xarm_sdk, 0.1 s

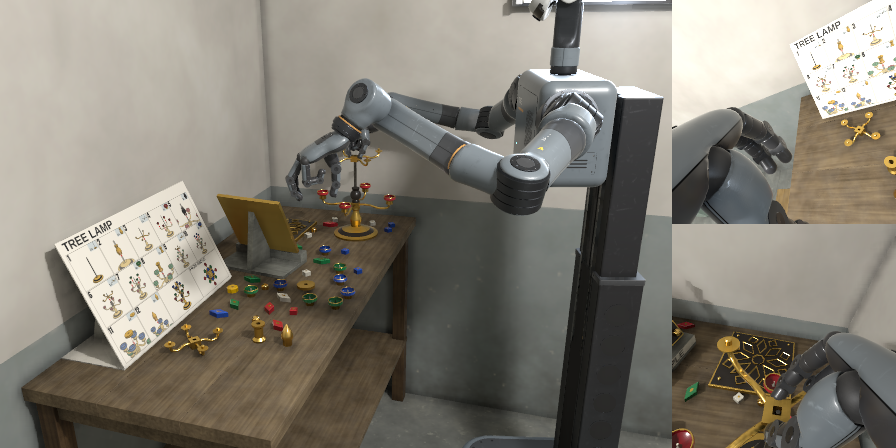R 576 -588 292, 15 40 -91, 88 -48 -7, 8, tips 17 30 123, 25 63 124, 6 45 63, -14 43 56. L 620 294 426, 3 -1 -100, -96 -27 -2, 58, tips 17 -10 123, 27 -84 124, 6 -84 124, -13 -40 66. Base. Camera 476 1567 810, 8 -94 -34, -100 -7 -2
right.set_servo_cartesian([575.6, -588.2, 292.4, -175.7, -24.8, 59.6])
right.set_gripper_position(67)
right.move_thumb(16.7, 30.0, 122.9)
right.move_index(25.0, 63.3, 124.3)
right.move_middle(5.6, 45.0, 63.4)
right.move_ring(-13.5, 42.5, 56.0)
left.set_servo_cartesian([620.4, 294.3, 425.6, -178.6, -1.1, -74.6])
left.set_gripper_position(512)
left.move_thumb(17.0, -9.6, 123.2)
left.move_index(26.9, -83.7, 124.4)
left.move_middle(5.6, -84.1, 124.1)
left.move_ring(-13.1, -40.1, 66.4)
base.move(0.0, 0.0, 0.0)

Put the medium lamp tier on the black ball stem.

right.set_servo_cartesian([575.3, -587.4, 288.2, -175.7, -24.8, 59.6])
right.set_gripper_position(0)
right.move_thumb(26.7, 67.2, 104.7)
right.move_index(22.0, 24.8, 102.1)
right.move_ring(-13.4, 42.5, 55.9)
left.set_servo_cartesian([620.0, 294.6, 425.7, -178.6, -1.2, -74.6])
left.set_gripper_position(515)
left.move_thumb(17.1, -9.8, 123.2)
left.move_index(27.0, -83.9, 124.4)
left.move_middle(5.6, -84.6, 124.1)
left.move_ring(-13.2, -40.0, 66.5)
